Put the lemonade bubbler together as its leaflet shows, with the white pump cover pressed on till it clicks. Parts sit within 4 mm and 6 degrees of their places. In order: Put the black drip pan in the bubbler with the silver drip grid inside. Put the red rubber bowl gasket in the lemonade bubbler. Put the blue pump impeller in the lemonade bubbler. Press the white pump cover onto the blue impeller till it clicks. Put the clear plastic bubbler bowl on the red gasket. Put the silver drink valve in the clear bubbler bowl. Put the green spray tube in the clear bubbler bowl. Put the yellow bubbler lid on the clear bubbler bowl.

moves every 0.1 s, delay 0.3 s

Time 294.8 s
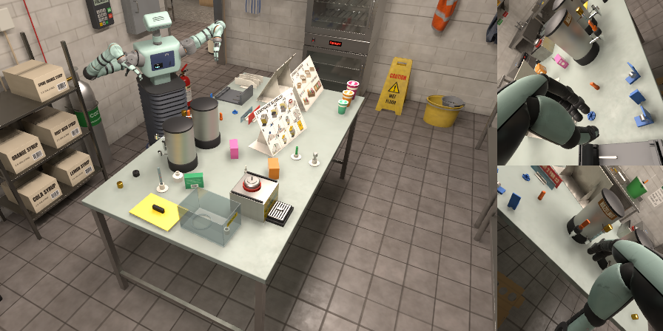C538 R313748802500600501589501454081t513475595i518604595m503605597e234747822 L442748886500600500495500600018t513476604i518445606m503446605e443717982

hold
hold
hold
hold
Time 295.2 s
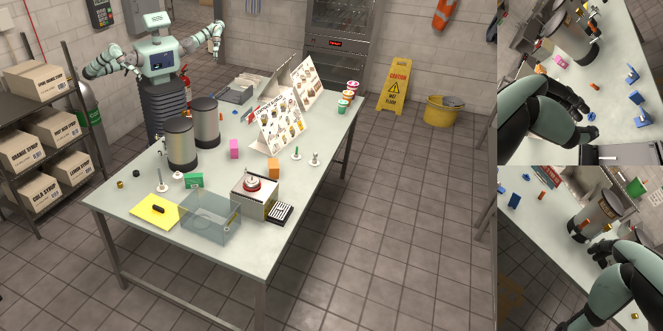C538 R313748802500600501589501454081t513475595i518604595m503605597e234747822 L443748886500600500495500600018t513476604i518445606m503446605e443717982

L504507493t500504500i500496500m501496500
L510516484m501495500
L516524476500501500500t500504500
L519530471m500498500
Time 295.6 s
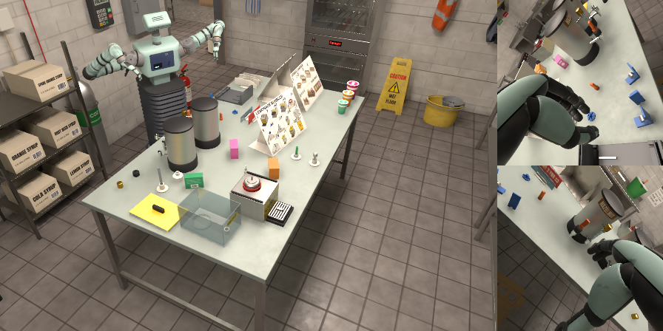C538 R312748802500600501589500454081t513475595i518604595m503605597e234747822 L443750885500600500495500600019t513477604i518444606m503445605e444717980

L521533468
L521534467499501499500
L520534467
L520534468499501499500
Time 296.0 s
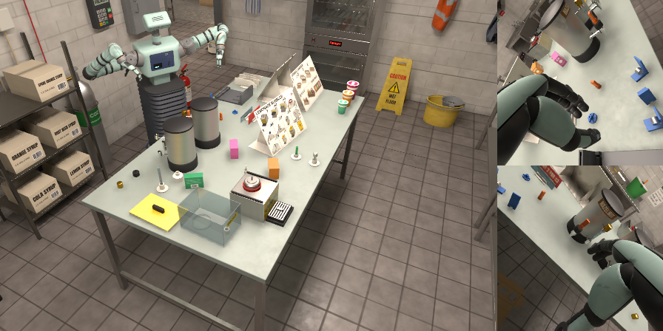C538 R313748802500600501589501454081t513475595i518604595m503605597e234747822 L451763872500600501496499600027t513480604i518441606m504441605e452722968

L521535468
L522535467499501499500
L522534466499501499500e507523463
L521535467
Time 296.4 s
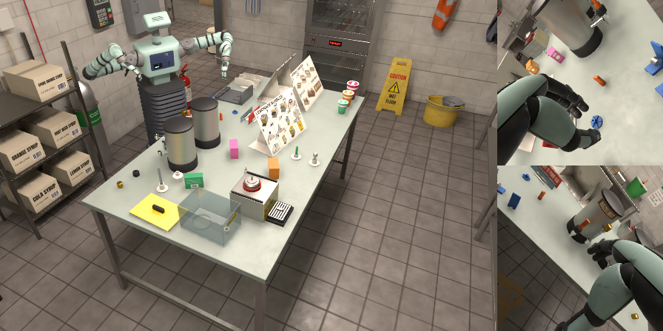C538 R313748802500600501589501454081t513475595i518604595m503605597e234747822 L462781855500600501498499600027t513480604i518441606m504441605e459732953

L520535467499501499500
L520536469
L518536472
L515536477
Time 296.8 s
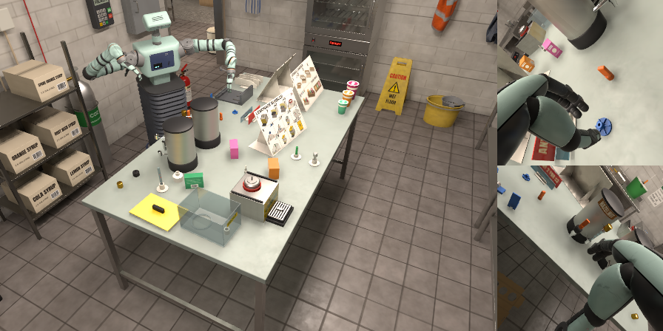C538 R313748802500600501589501454081t513475595i518604595m503605597e234747822 L471797840499600501500499600027t513480604i518441606m504441605e460743937

L510530485
L505522494499500499500
L502511499
hold
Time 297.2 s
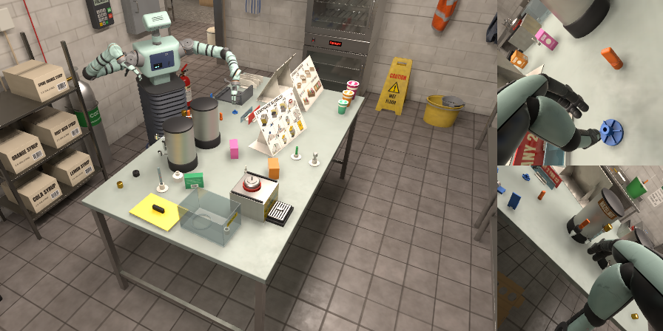C538 R313748802500600501589501454081t513475595i518604595m503605597e234747822 L476812831499600500500500600027t513480604i518441606m504441605e458755923

L499498501500500499500
hold
L500500501
L500505501
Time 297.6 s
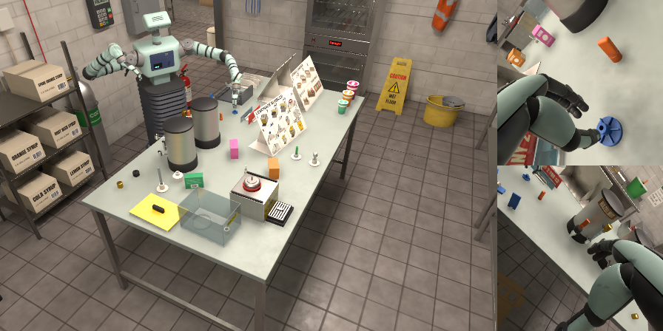C538 R313748802500600501589501454081t513475595i518604595m503605597e234747822 L477813830500600500501500600027t513480604i518441606m504441605e457756922

L499509500
L499512500
L499512501
L499511501
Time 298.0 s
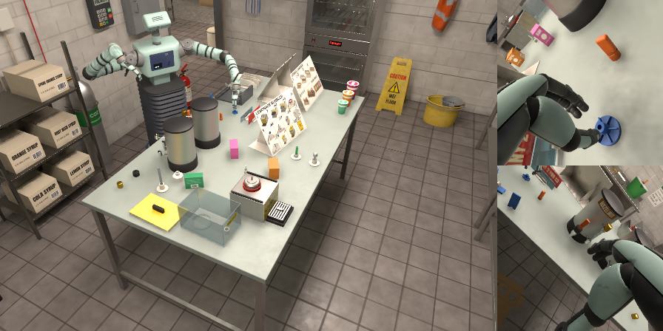C538 R313748802500600501589501454081t513475595i518604595m503605597e234747822 L477816830500600500501500600027t513480604i518441606m504441605e457758922

L499509501
L500505501
hold
L499498501
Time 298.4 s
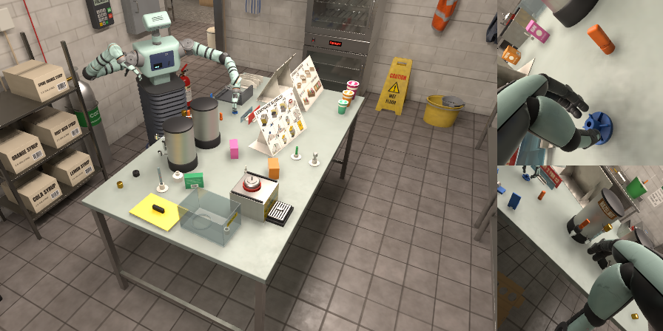C538 R313748802500600501589501454081t513475595i518604595m503605597e234747822 L477822830500600500501500600027t513480604i518441606m504441605e456761921

hold
Lt500497500i500504500m500503500
Lt500495500i500506500m500505500
Li500506500m500505500
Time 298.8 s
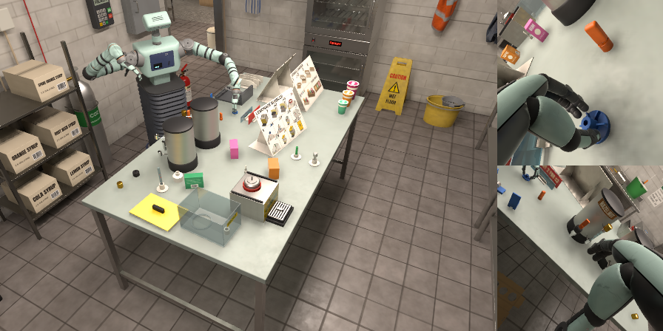C538 R313748802500600501589501454081t513475595i518604595m503605597e234747822 L477822830500600500501500600027t513480604i518441606m504441605e456761921

Lt500496500i500506500m500505500
Lt500496500i500506500m500505500
Li500506500m500505500
Lt500496500i500506500m500506500
Lt500501500i500502500m500506500
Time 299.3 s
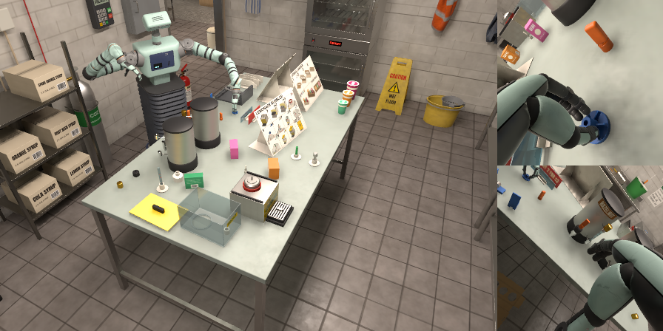C538 R313748802500600501589501454081t513475595i518604595m503605597e234747822 L477822830500600500501500600014t513475604i518449606m504448606e456761921

Lt500499500i500503499m500501500
Lt500494498i500505498m500501499
Lt500490497i500505498
Lt500492498i500503499m500501499
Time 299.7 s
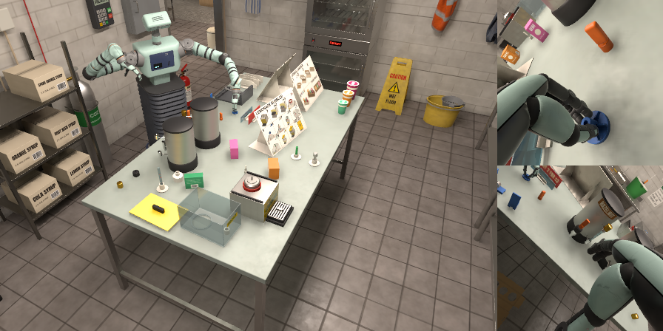C538 R313748802500600501589501454081t513475595i518604595m503605597e234747822 L477822830500600500501500600011t513475605i518452606m504452606e456761921

Li499504499m500503499
Lt501494499
hold
L500498501t501493498
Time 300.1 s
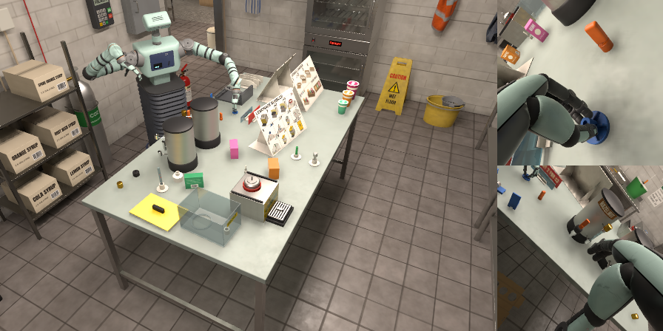C538 R313748802500600501589501454081t513475595i518604595m503605597e234747822 L477822830500600500501500600009t513473604i518453606m503451606e456761921

hold
L500498501m500503498
Li500505498
hold
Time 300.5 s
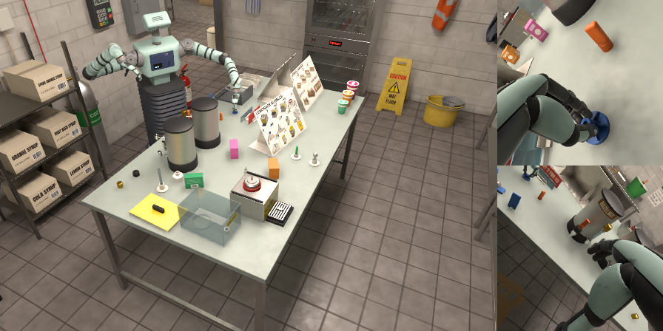C538 R313748802500600501589501454081t513475595i518604595m503605597e234747822 L477822830500600500500500600008t513473604i517453606m503451606e456761921

Lt500492498
Lt500496499i500502499m500501499
Lt500499500i500499500m500500501
Lt500501500m500499500
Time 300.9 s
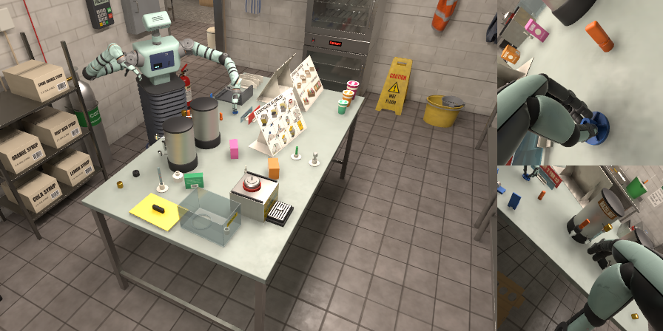C538 R313748802500600501589501454081t513475595i518604595m503605597e234747822 L477822830500600500501500600008t513473604i518454605m503452605e456761921

Lt500502500i499498500m500498500
Lt500503500i499498500m500498499
Lt500503500i500497500m500497500
Li500496500m500496500
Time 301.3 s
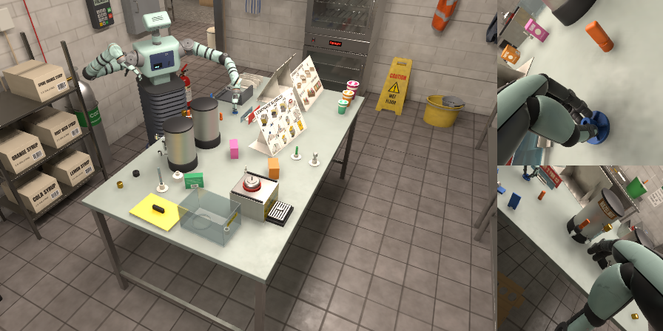C538 R313748802500600501589501454081t513475595i518604595m503605597e234747822 L477822830500600500501500600011t513474605i518452606m503450606e456761921

Lt500501500i500494500
Lt500499500
Li500497500
L500499501
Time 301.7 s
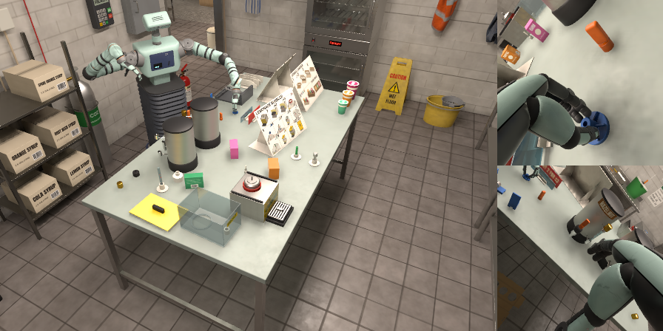C538 R313748802500600501589501454081t513475595i518604595m503605597e234747822 L477822830500600500501500600017t513477605i518449606m503447605e456761921

L500500501m501500500
hold
L499499501
hold
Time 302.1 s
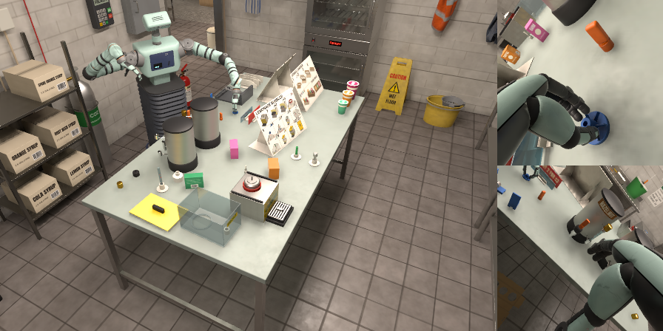C538 R313748802500600501589501454081t513475595i518604595m503605597e234747822 L477822830500600500501500600019t513476605i517445606m503445605e456762921

hold
Lt500497500i500504500m500503500
Lt500495500i500506500m500505500
Lt500495500i500506500m500505500
Lt500495500i500507500m500505500
Lt500500499i500506500m500501500
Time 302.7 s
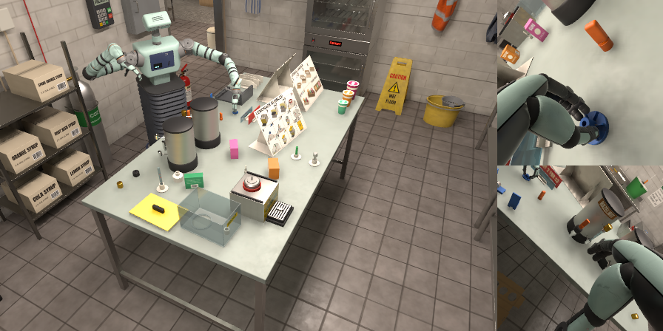C538 R313748802500600501589501454081t513475595i518604595m503605597e234747822 L477823830500600500501500600016t513475605i517447606m504447605e456762921

Li500507499m500500499
Lt500495499i500503499m500503499
Lt501489498i500503498m500504499
Lt501490498i500501499m500503499
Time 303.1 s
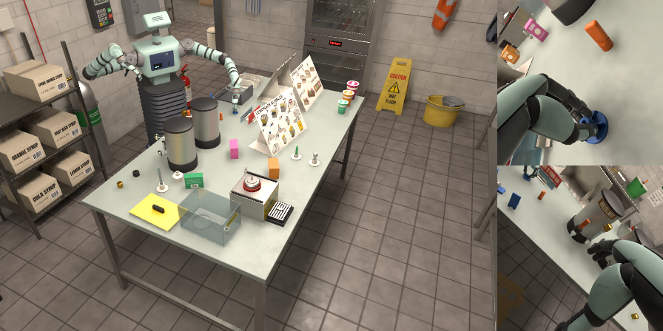C538 R313748802500600501589501454081t513475595i518604595m503605597e234747822 L477823830500600500501500600010t513474605i518453606m504450606e456762921

Lt501494498m500502499
Lt500500499i500501500m500501499
Lt499503500i500500501m500500499
Lt499503500i500499500m500499500
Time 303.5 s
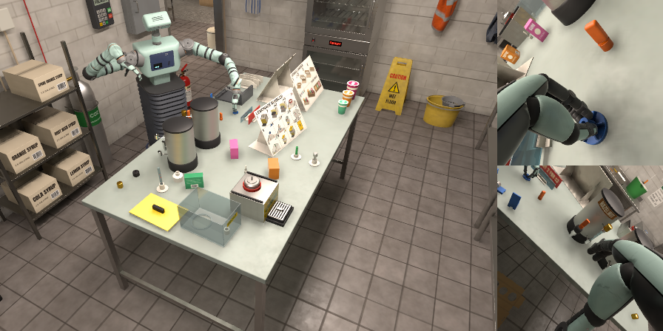C538 R313748802500600501589501454081t513475595i518604595m503605597e234747822 L477823830500600500501500600007t513471605i518454606m504449606e456762921

Lt499503500i500498500m500498500
Lt500503500i500497499m500497500
Lt500505500i500493500m500495500
Lt500502500i500492500
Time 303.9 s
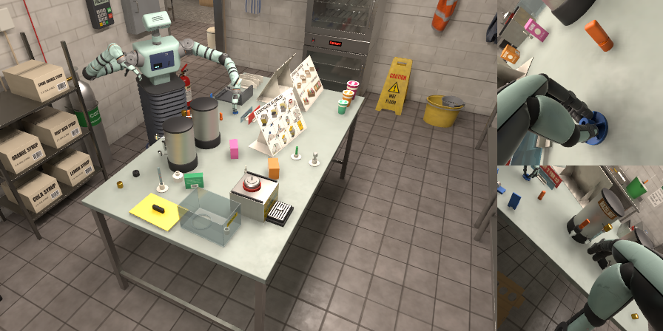C538 R313748802500600501589501454081t513475595i518604595m503605597e234747822 L477823830500600500501500600011t513475604i518453606m504449605e456762921

Lm500498500
Lt500499500
hold
L501498502
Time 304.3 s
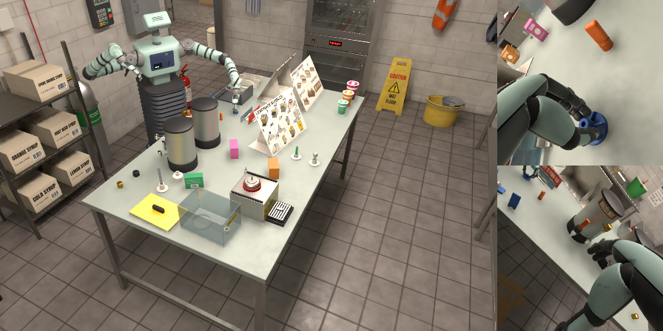C538 R313748802500600501589501454081t513475595i518604595m503605597e234747822 L477823830500600500501500600020t512478604i518446606m503444605e456762921

L502498502
L502499501
hold
hold
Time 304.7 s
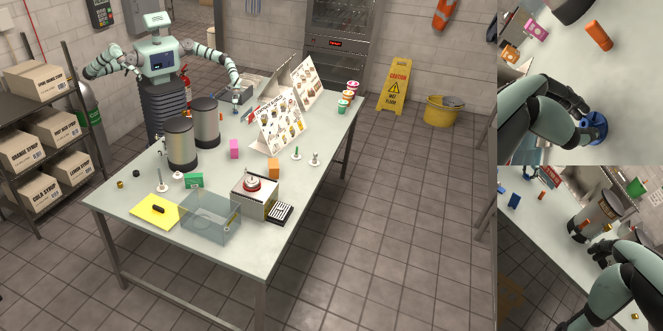C538 R313748802500600501589501454081t513475595i518604595m503605597e234747822 L477822830500600500501500600021t513477604i518444606m503444605e456762921

hold
Lt500495500i500507500m500505500
hold
Lt500495500i500507500m500505500
Lt500495500i500507499m500506500
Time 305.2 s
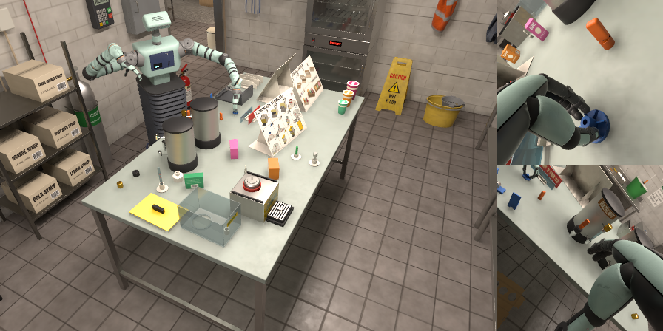C538 R313748802500600501589501454081t513475595i518604595m503605597e234747822 L478823830500600500501500600019t513477604i518445606m503445605e456762920

Lt500501500i500502499m500506500
Lt500498499i500503499m500501499
Lt501493498i499504499m500501499
Lt501490498i499505499
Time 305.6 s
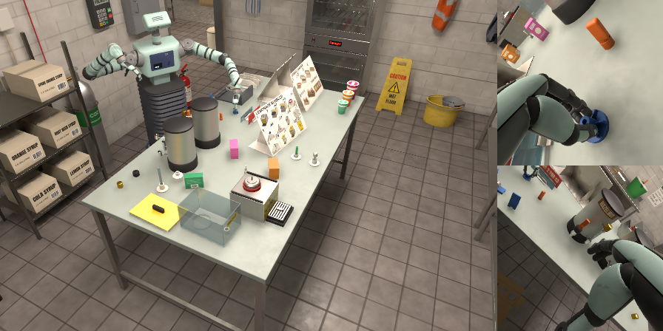C538 R313748802500600501589501454081t513475595i518604595m503605597e234747822 L478823830500600500501500600010t512475605i518452606m503452606e456762920

Lt501492498i499504499m500501499
hold
Lt500494498i500505498m500502498
Lm500503499
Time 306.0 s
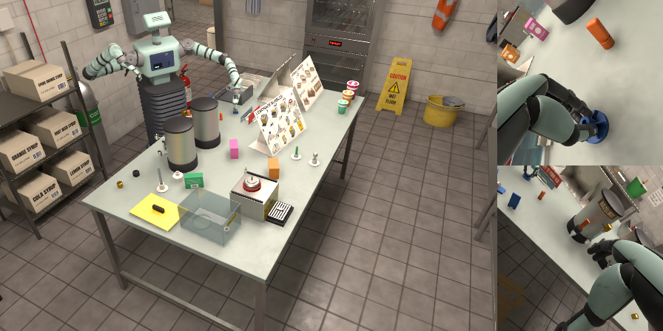C538 R313748802500600501589501454081t513475595i518604595m503605597e234747822 L478823830500600500501500600009t513473605i518452606m503450606e456762920

hold
L499491501
L499480501t501493498i500504499
L497467501e505481503
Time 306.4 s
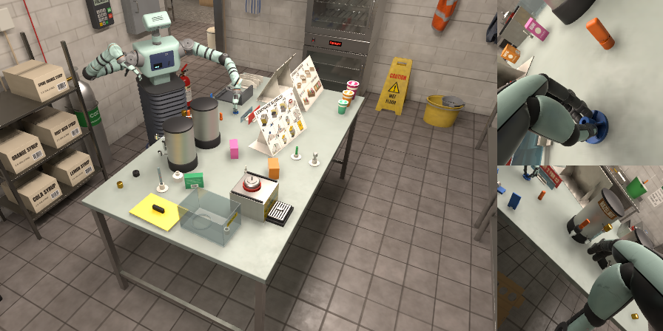C538 R313748802500600501589501454081t513475595i518604595m503605597e234747822 L478822830500600500501500600009t512473604i518453605m503450605e456762920

L492455500e506474504
L487449499t501493498e504473506
L483448499500499501500t501492498i499505498e503473504
L480448498
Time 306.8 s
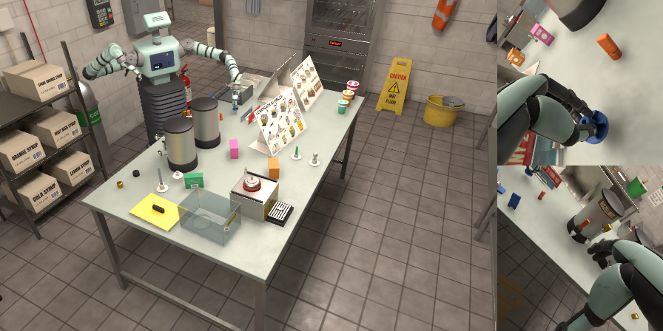C538 R313748802500600501589501454081t513475595i518604595m503605597e234747822 L476807830501600500500500600008t512472604i519453606m503450605e458754923

L477450497500499500500
L475451496500499500500
L473452496500499501500
L472452496500499501500
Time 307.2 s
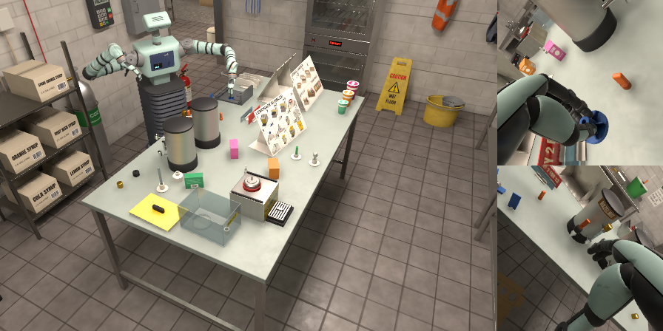C538 R313748802500600501589501454081t513475595i518604595m503605597e234747822 L466785829501600500499500600008t513472604i518453606m503450605e459742925

L471453496500499500500
L471454497500499500500
L471453497
L472454496500499500500
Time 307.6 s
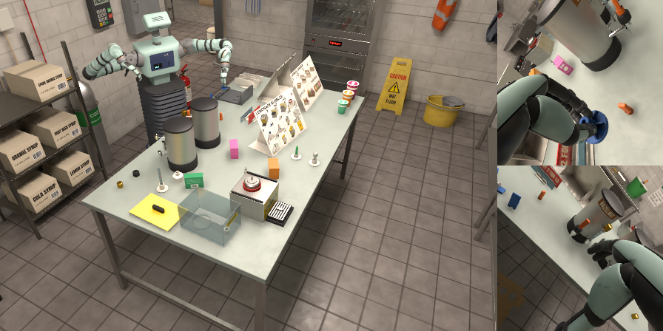C538 R313748802500600501589501454081t513475595i518604595m503605597e234747822 L456767827501600500497500600008t513472604i518453605m503450606e457732923

L473456496e489474486
L477463497500499501500
L483472499
L491483500m501504498
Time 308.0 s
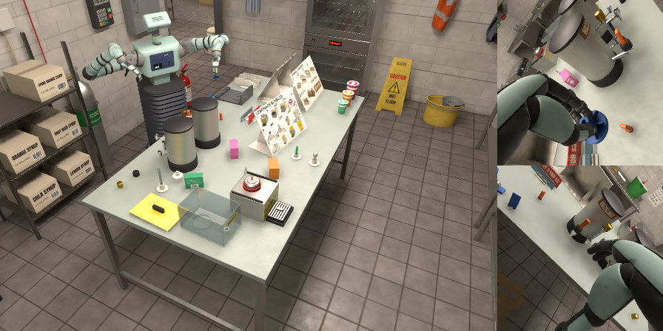C538 R313748802500600501589501454081t513475595i518604595m503605597e234747822 L443747825501600500495500600008t513472604i518453605m503450606e454721919

L497493501500500500500
hold
hold
hold
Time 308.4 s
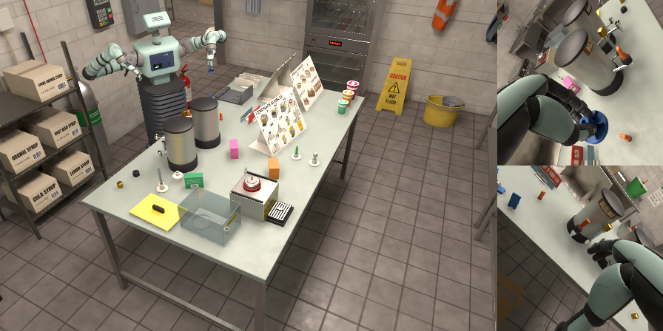C538 R313748802500600501589501454081t513475595i518604595m503605597e234747822 L438739824500600500495500600008t513472604i518453605m504450605e452716917

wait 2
B499497507
B497491520
B496484534
B495478546
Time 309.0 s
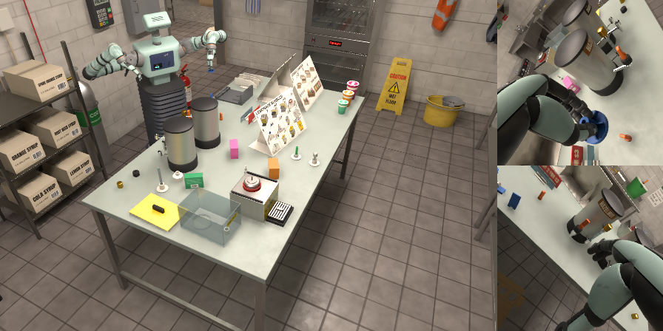C538 R313748802500600501589501455081t513475595i518604595m503605597e234747821 L438739824500600500494500600008t513472604i518453605m504450605e451716918

B493473557
B492470564
B492468569
B492467571
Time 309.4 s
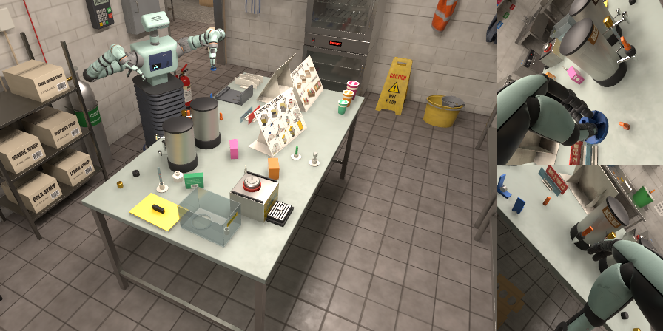C538 R321748798499600501595501468081t513475595i518604595m503605597e240747806 L443739838500600500480500598008t513472604i518453605m504450605e442716932

B492467570
B493469566
B493472559
B494477550
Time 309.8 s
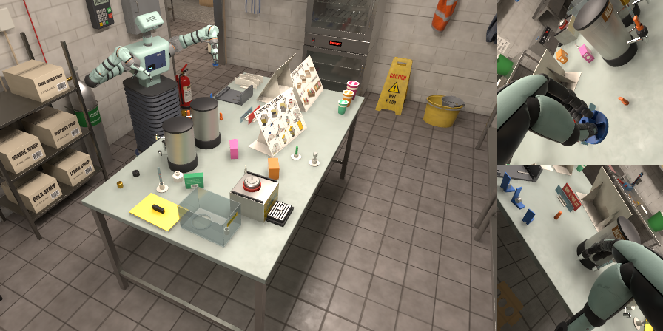C538 R333748795499600501599501486081t513475595i518604595m503605597e254747785 L444739857500600500462500593008t513472604i518453605m504450605e424716951

B495483538
B497489524
B499495511
B500496502
